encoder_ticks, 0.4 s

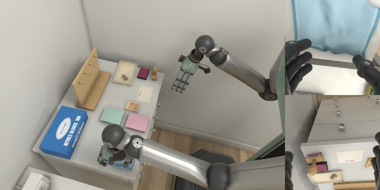R joints -12 -1 4 131 2 -104 -97, 419 -260 927, 25 0 -97, 0 100 0, 126, tips 0 -75 145, 23 74 147, 0 74 147, -23 74 147. L joints 23 -1 -5 78 -3 -99 10, 602 202 852, 3 3 -100, -100 -4 -3, 66, tips 0 42 145, 23 -41 147, 0 -41 147, -23 -41 147. Torso joints 839. Camera 452 456 1714, 12 -57 -81, -97 -26 4
1911,2032,2097,3535,2072,867,950,126,0,-75,145,23,74,147,0,74,147,-23,74,147,2314,2041,1993,2932,2018,916,2158,66,0,42,145,23,-41,147,0,-41,147,-23,-41,147,839

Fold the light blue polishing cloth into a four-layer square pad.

1911,2031,2097,3535,2072,867,950,126,0,-75,145,23,74,147,0,74,147,-23,74,147,2336,2023,2028,2900,1970,910,2078,85,0,54,145,23,-52,147,0,-52,147,-23,-52,147,839
